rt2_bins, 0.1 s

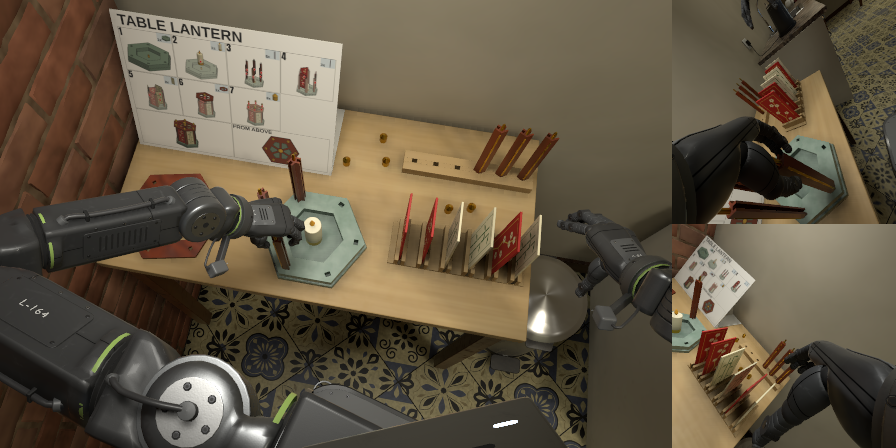R 464 -112 309, 3 18 -98, 84 53 12, 81, tips 13 -10 103, 18 89 104, 3 90 105, -11 90 102, -24 88 86. L 337 310 186, 0 -1 -100, -65 76 0, 30, tips 12 -18 105, 20 -60 105, 6 -60 105, -8 -34 55, -18 -33 49. Base. Camera 117 97 1063, 31 15 -94, 42 -91 0

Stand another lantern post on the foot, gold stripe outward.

0 128 128 128 128 128 128 0 128 128 128 128 128 128 128 128 128 128 128 128 128 128 128 128 128 130 128 128 128 163 128 128 128 128 128 128 128 128 128 128 128 128 128 128 128 128 128 128
